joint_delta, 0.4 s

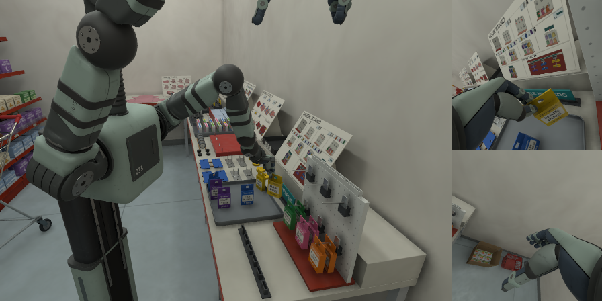R joints 155 -2 0 25 29 -93 -27, 526 -212 1554, 0 0 -100, 100 0 0, 81, tips 13 -10 103, 18 89 104, 3 89 105, -11 90 102. L joints 126 -10 -20 123 19 18 82, 451 406 1009, 25 7 -97, -24 -96 -13, 0, tips 12 -32 104, 21 -42 106, 6 -44 105, -8 -34 49. Torso joints 841. Base. Camera 545 -596 1523, -26 89 -38, 96 28 0

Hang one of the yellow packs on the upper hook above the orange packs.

R497500499496497498503500 L651494615557536477400500t501494498i499504498m499503499r500499499
